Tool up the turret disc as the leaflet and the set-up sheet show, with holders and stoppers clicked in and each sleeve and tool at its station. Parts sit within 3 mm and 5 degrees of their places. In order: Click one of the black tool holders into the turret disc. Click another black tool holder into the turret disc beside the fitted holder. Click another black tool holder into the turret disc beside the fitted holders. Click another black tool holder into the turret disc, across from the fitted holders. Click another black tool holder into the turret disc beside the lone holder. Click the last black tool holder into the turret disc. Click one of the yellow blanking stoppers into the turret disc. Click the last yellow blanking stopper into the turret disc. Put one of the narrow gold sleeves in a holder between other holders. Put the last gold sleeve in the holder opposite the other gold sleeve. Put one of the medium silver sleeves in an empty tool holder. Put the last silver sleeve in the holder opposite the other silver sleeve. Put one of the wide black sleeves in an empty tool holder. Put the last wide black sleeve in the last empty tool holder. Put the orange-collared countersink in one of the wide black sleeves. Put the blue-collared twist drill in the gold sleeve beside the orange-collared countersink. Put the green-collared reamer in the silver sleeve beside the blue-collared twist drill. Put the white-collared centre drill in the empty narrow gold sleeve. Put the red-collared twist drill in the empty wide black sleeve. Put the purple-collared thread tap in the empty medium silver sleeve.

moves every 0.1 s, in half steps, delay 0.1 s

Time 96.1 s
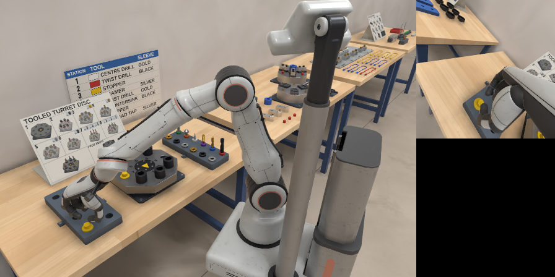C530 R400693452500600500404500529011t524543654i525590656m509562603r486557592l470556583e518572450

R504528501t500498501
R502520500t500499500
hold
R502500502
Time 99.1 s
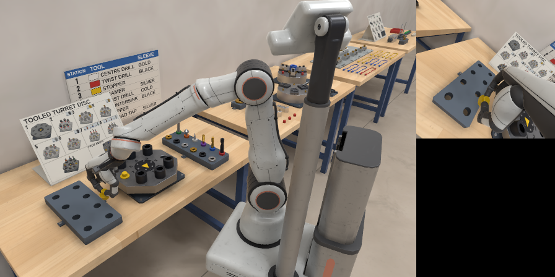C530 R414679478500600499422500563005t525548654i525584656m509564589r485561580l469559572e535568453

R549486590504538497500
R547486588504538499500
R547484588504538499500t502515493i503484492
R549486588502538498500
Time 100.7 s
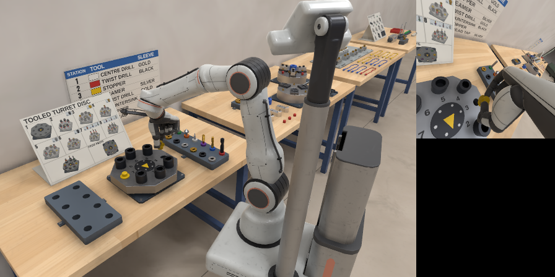C530 R452676551500600499518501598005t525548654i525584657m509564589r485561580l469559572e530570465

R509538512
R505526505
R502510500
R502504500
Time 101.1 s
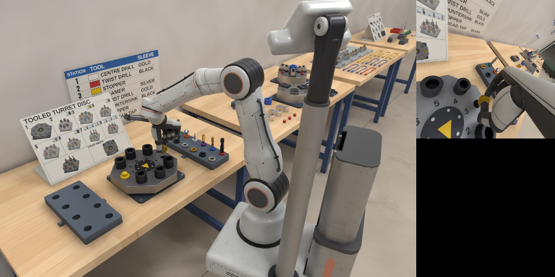C530 R453683553500600500520500598005t525548654i525584657m509564589r485561580l469559572e527571467

hold
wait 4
R500498498
hold
hold
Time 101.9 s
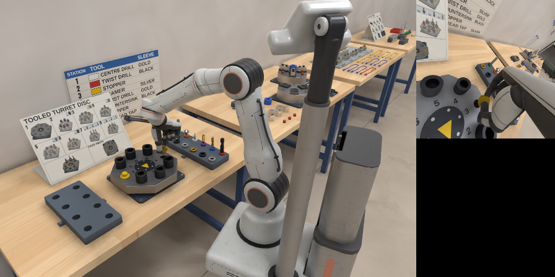C530 R453683553500600500520500598005t525548654i525584657m509564589r485561580l469559572e527571467

hold
R498514502
R497530505
R498530502
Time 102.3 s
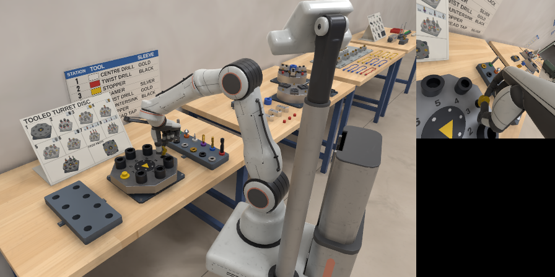C530 R453686554500600500520500598005t525548654i525584657m509564589r485561580l469559572e525572469

R502522500
R502522498
R502526498t501514494
R502518498
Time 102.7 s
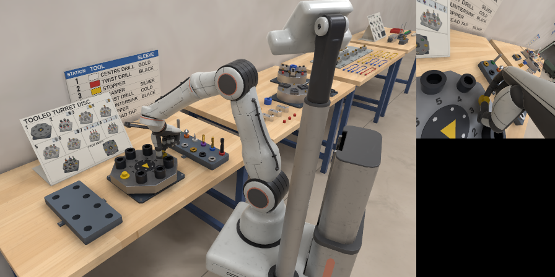C530 R453692554500600500520500598005t525548654i525585657m509564589r485561580l469559572e523573470

R502506498
Rt501516493i503483491
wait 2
R502512498
R502520500
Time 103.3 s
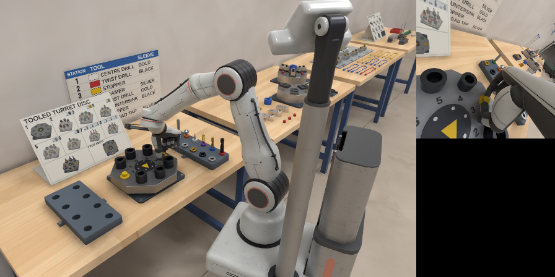C530 R452692554500600501520499598005t524548654i525584656m509564589r485561580l469559572e522573470

R502526498t502517493i504482491
R502532498t503520491i504480490
Rt503523490i504478489
Rt503524490i503477488
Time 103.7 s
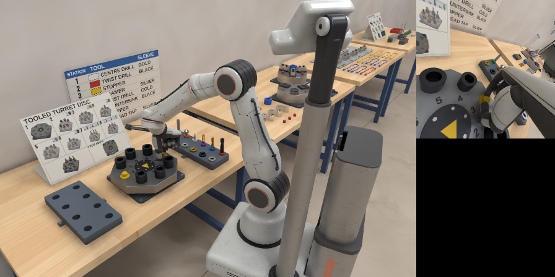C530 R453693554499600501520499598006t525547653i527584655m509564589r485561580l469559572e522573471

R500518498t503525490
R498506498
R500496498498500498500
R500488498
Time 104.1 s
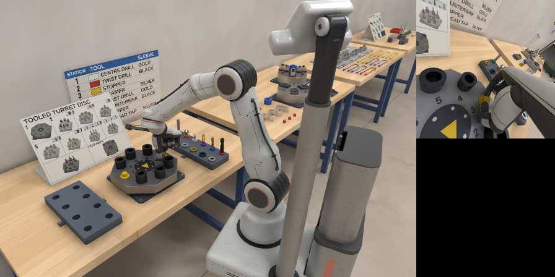C530 R453692554500600501520499598005t525547654i527584656m509564589r485561580l469559572e523573470

R500488498t503523489i503477487
Rt503520489i503479487
Rt503517491i503480489r500501499
Rt503515492i504482490
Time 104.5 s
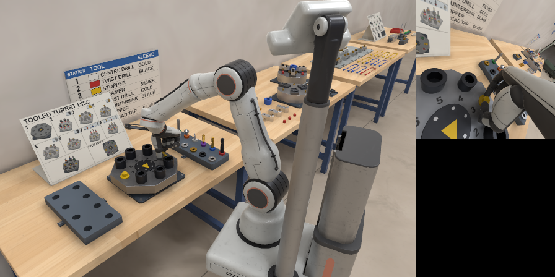C530 R452692554500600500520500598005t524548654i525585657m509564589r485561580l469559572e523573470

Rt502511494i503487493
Rt500504498i499495498r500499500
R500494500t499500500i498500500
Rt499499500i499501500
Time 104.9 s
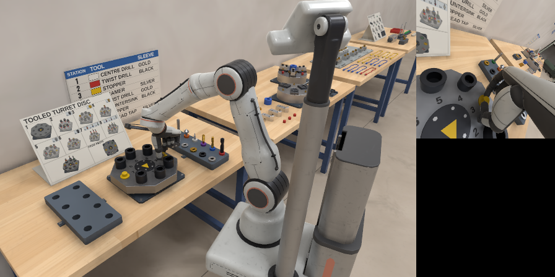C530 R453692554500600500520500598006t524547655i526585657m509564589r486560580l469559572e523573470

Rt499499499i499502499
R502490500t500498499i500502499
R504480499t500495500i499506499m500499503r500500502l500499502
R513466505t500494500i499507499m500499508r500499502
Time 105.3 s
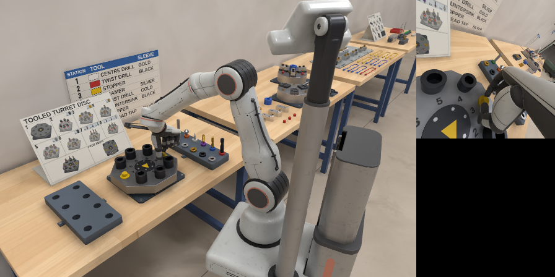C530 R452690554500600500520500598009t524545654i525588657m509564589r486560580l469559572e524572470

R526456515i499505500m500499508r500498508l501498507
R545452531m500500509r500498506l501499504
R565454546t501499500m500500508l502497505
R576462552m500499507r500500503l501498504
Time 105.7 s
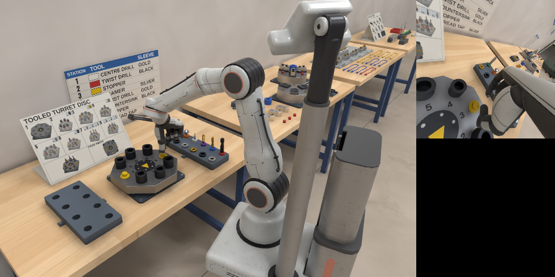C530 R460680559500600500520500598017t523539654i524594657m509563600r486558587l469557578e531570467

R579464555r500500503l501498504
R579466555r500500503
R572472551r500500503l501500502
R560484543r500500503l500501502
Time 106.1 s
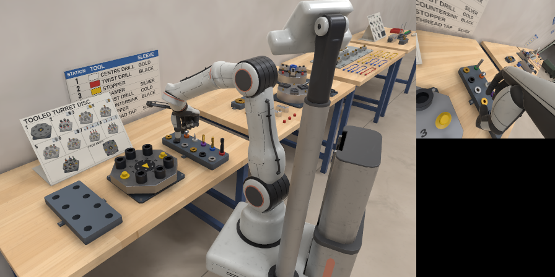C530 R477673571500600500520501598017t524539654i524594657m509561605r486558591l470554583e538569466

R548496533
R531506520
R514510507
R504508501
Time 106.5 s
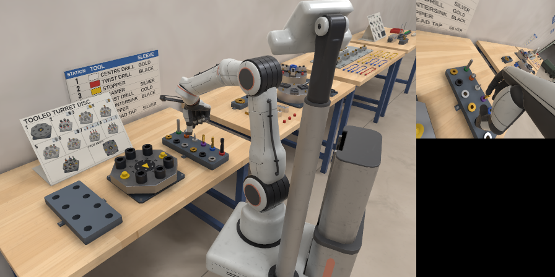C530 R485673578500600500520500598017t524539654i524594657m509561605r486558593l469555584e539569467

hold
hold
hold
hold
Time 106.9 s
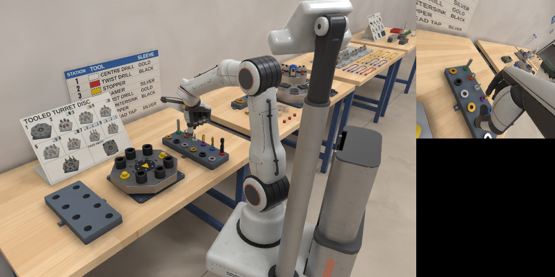C530 R486674578500600500520500598017t524539654i524594657m509561605r486558593l470555584e539569467

R498522502t499495500i499505499
R495546505
R497560505
R498560502i500501500
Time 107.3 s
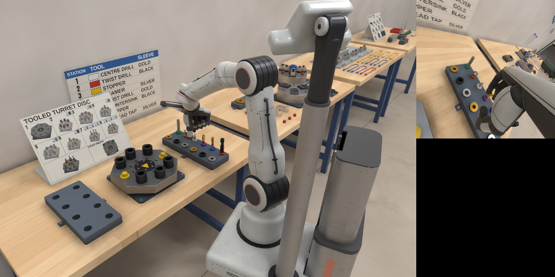C530 R485682579500600500520500598024t524535654i524599656m509562605r486558593l470555584e536570471

R502562500
R502562498
R502556498
R500550498
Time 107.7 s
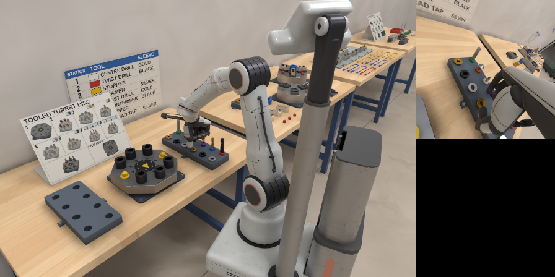C530 R485696579500600500520500598025t523534654i524599656m509562605r486558593l470555584e532572477

R502538498
R502526498500500500500
hold
Ri500501502
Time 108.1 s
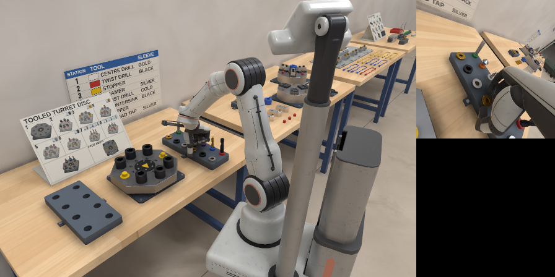C530 R485701579500600500520500598024t523534654i524598655m509562605r486558593l470555584e530573480

hold
Rt500499501
Rt501504501i500499502
Rt501510500i500494501
R501508496t501512500i501489501
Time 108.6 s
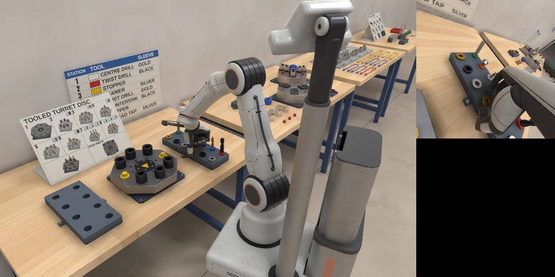C530 R485701579500600501520499598019t524538655i524597656m509562605r486558593l470555584e530573479

R501508496t500506500i501493501
Rt500504497i501495498m500500498r500500499l501500498
Rt501514493i502487493m500500496r500500496l501501496
Rt503522489i504480489m500500495
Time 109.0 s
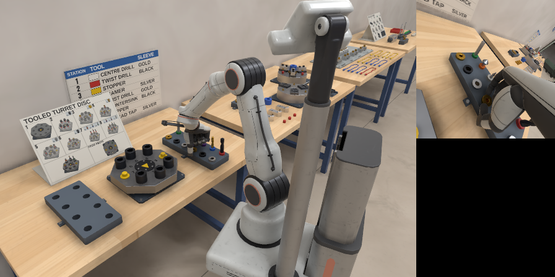C530 R485701579500600501520500598013t524542653i525592654m509562603r486558592l470556582e530573480

Ri504481491m500500495r500500496l501501496
R502504498t503525490i504477490m500500495r500500496l501501497
R502496498m500500496r500501496l501501497
R502486498m500500496r500501496l500501497
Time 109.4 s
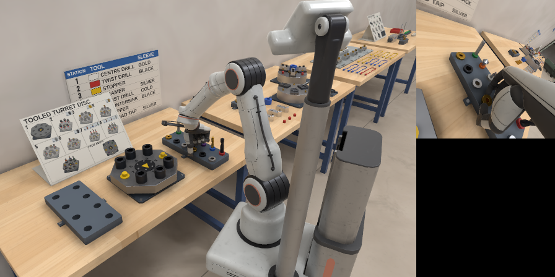C530 R485701579500600500520500598012t525543654i525592655m509562596r486558586l470557578e530573479

R502472498m500500496r500501496l500501497
R500456500t503524488m500500496r499501496l500501497
R498446498m500501496r499501496l500501497
R493442497500496500500
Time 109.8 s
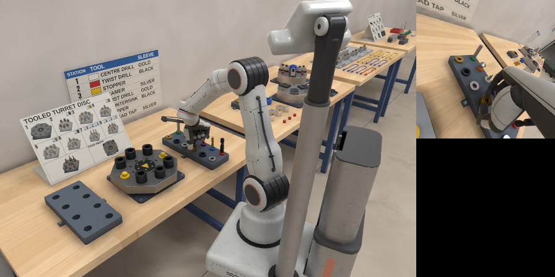C530 R485693579500600500521500598012t525543655i524592656m509562591r486559582l470559574e533572476

R476440491500488500500t502524488i505477488m500502498r500502498l500501498
R456444483500480500500
R433452473500472500500
R420462468498466500500
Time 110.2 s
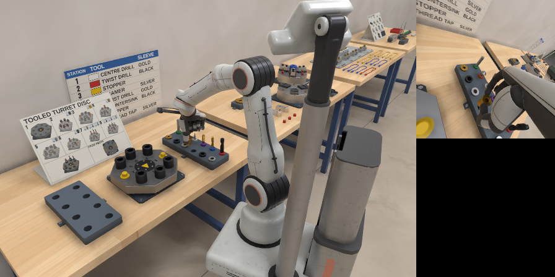C530 R475681575500600501506499600013t525543655i528591656m509564589r486561580l469560572e535570470

R415472466498462500500
R417476466498462500500
R413478465498462502500
R415482466498462502500
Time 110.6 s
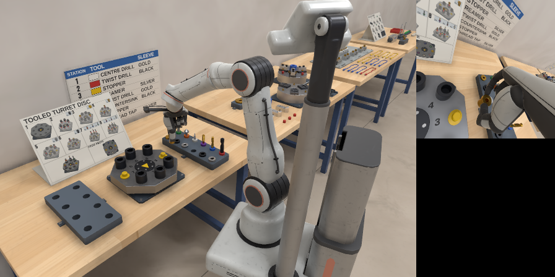C530 R457676568501600500478500598013t524543655i528591656m509564589r486561580l469560572e533570469

R414482467498462502500
R415480466499464504500
R417480466499462504500
R415480466499462504500
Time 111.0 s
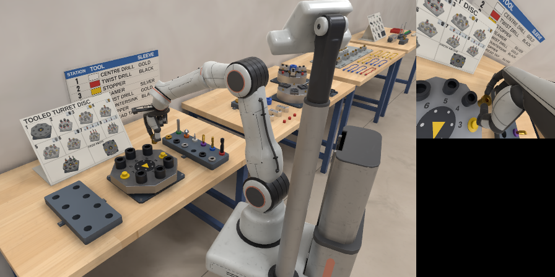C530 R437672560501600500451500587013t524543655i528591656m509564589r486561580l469560572e529571470

R420484468498464502500
R422486469498466502500
R436494475499472504500t504524488
R451504480499478504500
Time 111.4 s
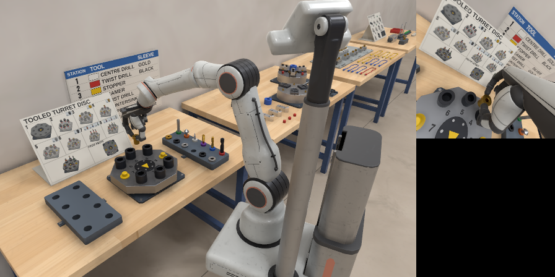C530 R420670554502600500430501572013t524543655i528591656m509564589r486561580l469560572e523573472

R470510486499486504500
R487512495498492502500
R496508499
hold
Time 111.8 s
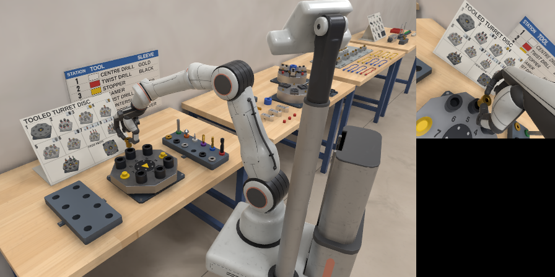C530 R416672552501600500425501566013t525543655i528591656m509564589r486561580l469560572e521575474

hold
R504498499
hold
hold
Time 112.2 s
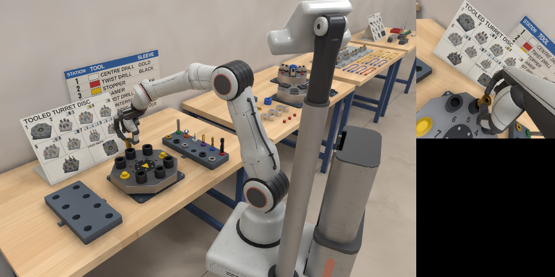C530 R416673552501600500425501566013t525543655i528591656m509564589r486561580l469560572e521574474

hold
R504510499t504524488
R506522501
R504528501
R504524499
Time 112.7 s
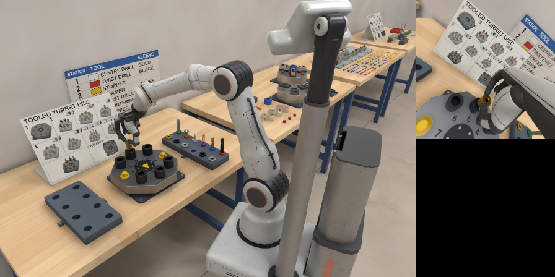C530 R416676552501600500425501566013t526543655i528591656m509564589r486561580l469560572e520575475

R502512498
R502502498
hold
hold
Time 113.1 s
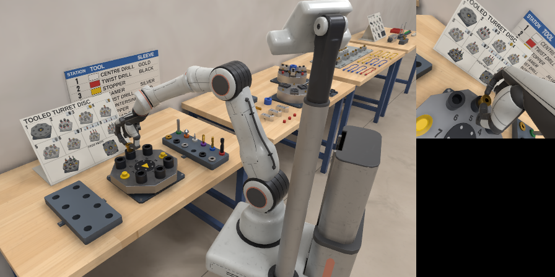C530 R416679552500600500425501566013t526543655i528591656m509564589r486561580l469560572e520575475

R502506500
R502516500
R502524498
R502524498
R502514498
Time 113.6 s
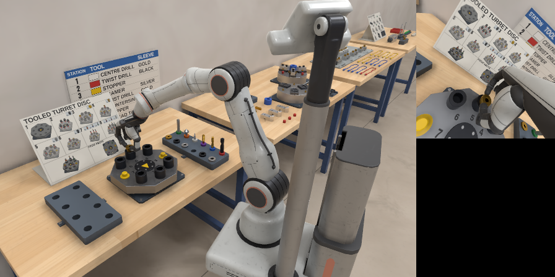C530 R416683552501600500425501566013t526543655i528591656m509564589r486561580l469560572e518576476

Rt504524488
R504502499
hold
Rt503519492i501482491
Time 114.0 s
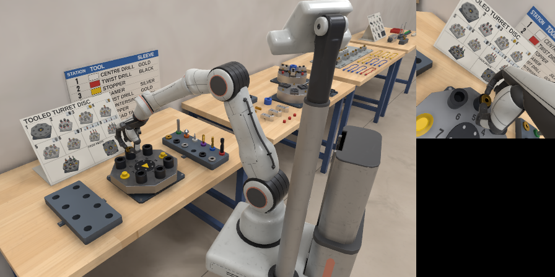C530 R416684552500600500425500566013t527543655i528591656m509564589r486561580l469560572e518576476

Rt501507498i500494498
R502500500t499499500i500501500
hold
R502498500t499498500i500502500
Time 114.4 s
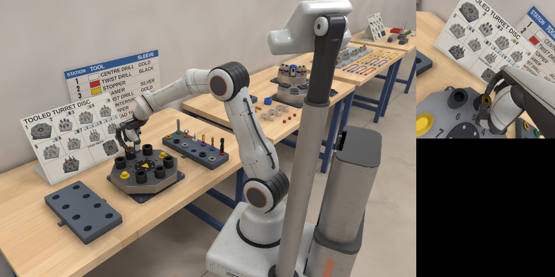C530 R416684552500600500425500566015t527541655i527592656m509564589r486561580l469560572e518576476

R504492499t499498500i500503500
R504484501t499493501i500506500m500499502r500499502l500499502
R511472512500496502500t498493500i498507501m500499508r500498506
R518466527500492502500i497504501m500497511r500498505l501497507
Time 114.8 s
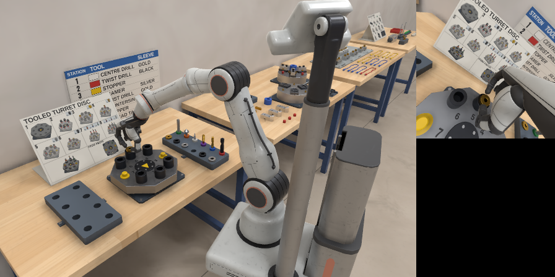C530 R417681553500600500425500566024t525535655i527598656m509563592r486559582l469559574e519576476

R532472548500486500500m500498510r500498510l501498504
R544486566500478500500t499500500i498499500m500500507l501498507
R551496579498476500500m499501505r500499506l501499506
R554502583498476500500r500500503
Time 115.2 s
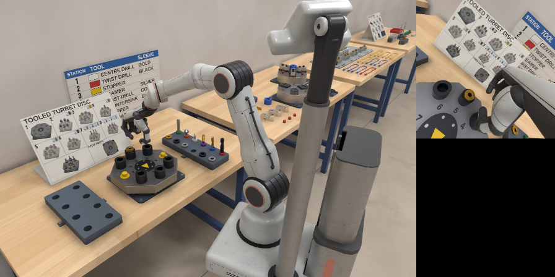C530 R426677567500600500416500554025t524534655i524599656m509562604r486557592l470556582e522577482

R556506584500474500500
R559506590500472502500m500500501l500500501
R560506592500472502500
R560506592500472500500
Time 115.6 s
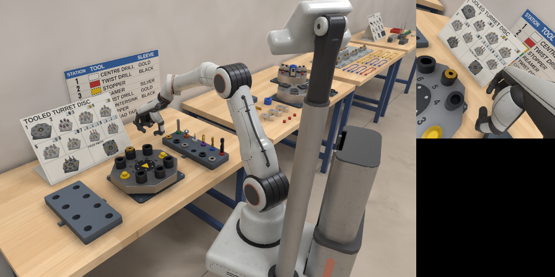C530 R437679586500600500406500535025t524534655i523599656m508562605r486557594l470555584e522583496

R559506588500474500500
R556508582500476500500
R547514568500480500500
R535520552500484500500
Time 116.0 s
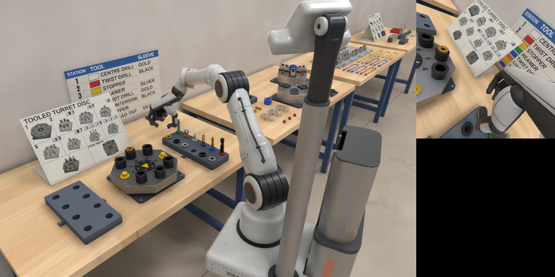C530 R449681604500600500401500517025t524534655i523599656m508562606r486557594l470555584e523595512

R521520532500490500500
R509516512500496500500
R502510502
hold
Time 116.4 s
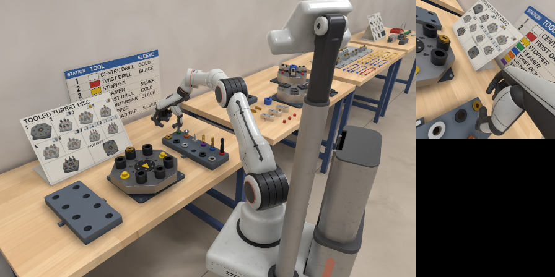C530 R452685609500600500401500512025t524534655i523599656m508562606r486557594l470555584e524601517

R502498498
hold
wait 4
R499496496
hold
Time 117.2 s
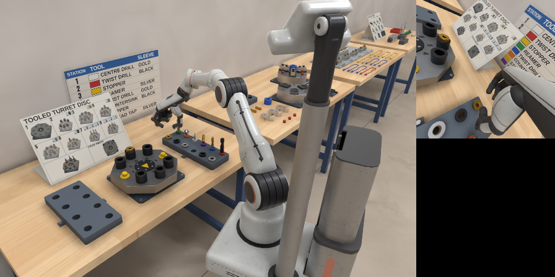C530 R452685609500600500401500512025t524534655i523599656m508562606r486557594l470555584e524601517

hold
R501498496
hold
hold
R500512498
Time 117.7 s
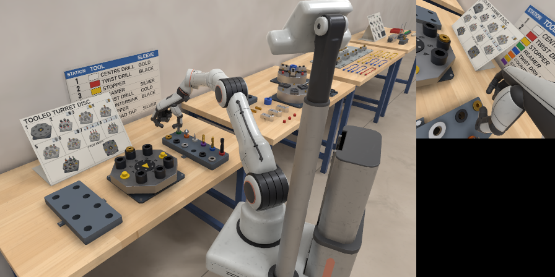C530 R452685609500600500401500512025t524534655i523599656m508562606r486557594l470555584e524601516

R499528496
R501542496
R502544498
R502542498
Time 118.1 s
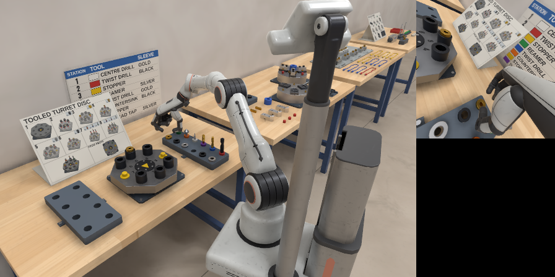C530 R452693609501600500401501512025t524534655i523599656m508562606r486557594l470555584e523603518

R502540498
R502532498
R502522498
R502510498
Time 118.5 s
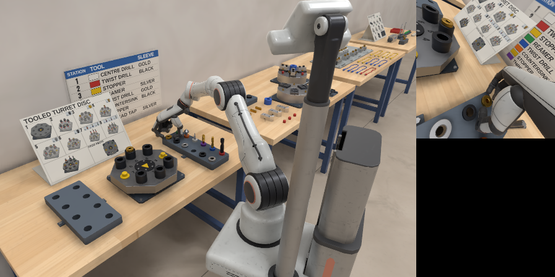C530 R452700609500600500401500512025t524534655i524598656m508562606r486557594l470555584e522605519

Ri500501501
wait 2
Rt500505500i500497501
Rt501511500i501491501
Rt501512500i501489501
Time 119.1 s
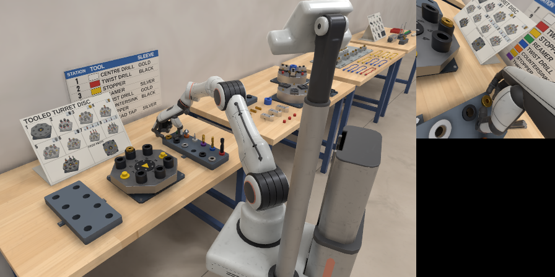C530 R451701609500600500401500512021t524537655i524597655m508562606r486557594l470555584e522605519

Rt500501499i500500501
Rt500507496i501494497m500500497r500500497l501500498
Rt502517492i503485492m500499495r500500496l501501496
Rt502522490i503480490r500500496
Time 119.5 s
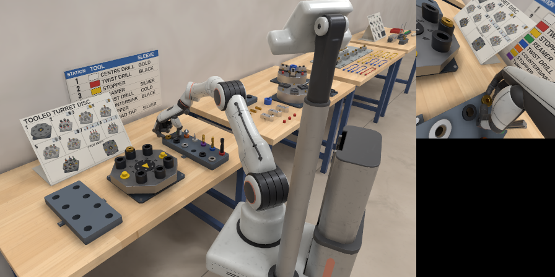C530 R452701609500600500401500512013t524542653i525592654m509562604r486557592l470556583e522605519

Rt502521491i503480491m500500495r500500496l501501496
R501500496t503524490i504477490m501500495r500500496l501501497
R501494496r500500496l500501497
R501482496m500500496r500501496l500501497
